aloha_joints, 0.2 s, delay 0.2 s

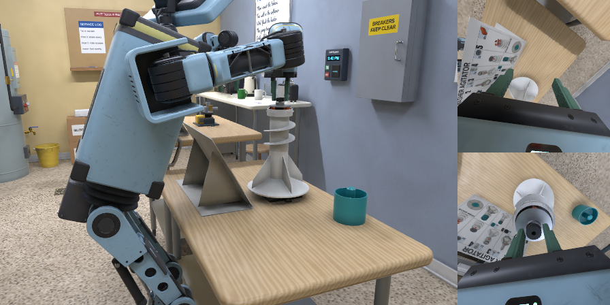R joints 124 1 -86 70 -80 98 -156, 510 44 380, 0 0 -100, 71 -70 0, 36. L joints 131 67 -88 112 105 -106 -25, 421 353 400, 0 0 -100, 95 31 0, 80. Torso joints 448. Base. Camera -125 -1123 494, 34 91 -24, 94 -35 -1
[2.288, 1.170, -1.531, 1.948, 1.828, -1.847, -0.438, 0.73, 2.165, 0.024, -1.497, 1.216, -1.396, 1.714, -2.723, 0.33, 0.448, 0.000, 0.000, 0.000]

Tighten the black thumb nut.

[2.288, 1.170, -1.532, 1.948, 1.828, -1.847, -0.438, 0.73, 2.165, 0.024, -1.497, 1.216, -1.396, 1.714, -2.723, 0.26, 0.448, 0.000, 0.000, 0.000]
